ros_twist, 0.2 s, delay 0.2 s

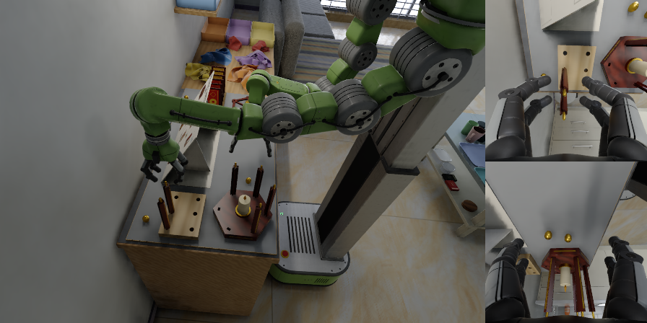R 406 13 925, 2 43 -90, -100 4 0, 126, tips 19 -74 147, 18 74 147, -18 74 147, -18 -74 147. L 666 240 1020, -1 0 -100, -100 3 1, 47, tips 18 31 147, 18 -31 146, -18 -31 146, -18 31 147. Base. Camera 475 736 1645, -4 -68 -74, -100 -3 8

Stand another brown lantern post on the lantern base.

right_twist: {linear: {x: -0.002, y: 0.000, z: 0.001}, angular: {x: 0.00, y: 0.00, z: 0.00}}
right_gripper: {position: 0.126}
right_thumb: {thumb_x: 0.000, thumb_y: 0.000, thumb_z: 0.000}
right_index: {index_x: 0.000, index_y: 0.000, index_z: 0.000}
right_middle: {middle_x: 0.000, middle_y: 0.000, middle_z: 0.000}
right_ring: {ring_x: 0.000, ring_y: 0.000, ring_z: 0.000}
left_twist: {linear: {x: -0.003, y: -0.002, z: -0.066}, angular: {x: 0.00, y: 0.00, z: 0.00}}
left_gripper: {position: 0.047}
left_thumb: {thumb_x: 0.000, thumb_y: 0.000, thumb_z: 0.000}
left_index: {index_x: 0.000, index_y: 0.000, index_z: 0.000}
left_middle: {middle_x: 0.000, middle_y: 0.000, middle_z: 0.000}
left_ring: {ring_x: 0.000, ring_y: 0.000, ring_z: 0.000}
cmd_vel: {linear: {x: 0.000, y: 0.000}, angular: {z: 0.00}}
